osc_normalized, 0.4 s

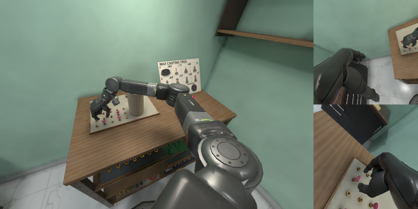R 578 -191 72, 8 -3 -100, 40 92 0, 18, tips 15 24 124, 15 70 126, 6 44 74, -10 40 66, -21 40 59. L 367 50 510, 0 1 -100, -100 0 0, 96, tips 15 12 123, 21 -106 124, 4 -106 125, -13 -107 122, -28 -104 102. Head -49 37. Camera 98 -67 528, 47 -60 -64, -75 -66 6

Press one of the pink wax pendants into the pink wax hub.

[0.001, 0.011, -0.156, 0.000, 0.000, 0.000, 0.64, 0.000, 0.000, 0.000, 0.000, 0.000, 0.000, 0.000, 0.000, 0.000, 0.000, 0.000, 0.000, 0.000, 0.000, 0.000, 0.000, -0.001, 0.000, 0.000, 0.000, 0.000, -1.00, 0.000, 0.000, 0.000, 0.000, 0.000, 0.000, 0.000, 0.000, 0.000, 0.000, 0.000, 0.000, 0.000, 0.000, 0.000, 0.000, 0.000]
